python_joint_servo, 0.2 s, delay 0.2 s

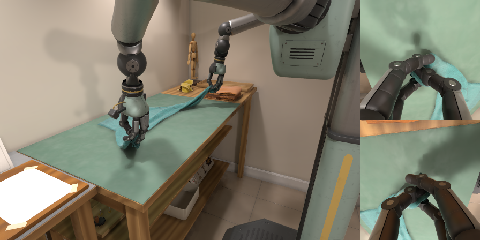R joints 110 68 -124 117 -65 -4 -43, 471 -351 917, 15 6 -99, -99 1 -15, 0, tips 0 2 140, 23 -14 139, 0 15 152, -23 -13 140. L joints 108 68 -124 117 -64 -5 -43, 469 346 909, 15 -7 -99, 99 1 15, 0, tips 0 -1 139, 23 14 139, 0 -15 150, -23 11 140. Torso joints 755. Base. Camera 34 819 1207, 46 -81 -36, -87 -49 -1
right.servo_j([1.917, 1.192, -2.159, 2.047, -1.128, -0.078, -0.759])
right.gripper.move(0.000)
right.move_thumb(0.000, 0.002, 0.140)
right.move_index(0.023, -0.014, 0.139)
right.move_middle(0.000, 0.015, 0.152)
right.move_ring(-0.023, -0.013, 0.140)
left.servo_j([1.892, 1.183, -2.157, 2.048, -1.110, -0.088, -0.749])
left.gripper.move(0.000)
left.move_thumb(0.000, -0.001, 0.139)
left.move_index(0.023, 0.014, 0.139)
left.move_middle(0.000, -0.015, 0.150)
left.move_ring(-0.023, 0.011, 0.140)
torso.move(0.755)
base.move(0.000, 0.000, 0.000)

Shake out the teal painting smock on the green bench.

right.servo_j([1.773, 1.120, -2.131, 1.907, -1.093, -0.099, -0.822])
right.move_thumb(0.000, 0.020, 0.128)
right.move_middle(0.000, -0.016, 0.137)
right.move_ring(-0.023, -0.014, 0.138)
left.servo_j([1.800, 1.095, -2.180, 1.911, -1.071, -0.091, -0.797])
left.move_thumb(0.000, -0.014, 0.130)
left.move_index(0.023, 0.015, 0.139)
left.move_middle(0.000, 0.012, 0.138)
left.move_ring(-0.023, 0.012, 0.140)
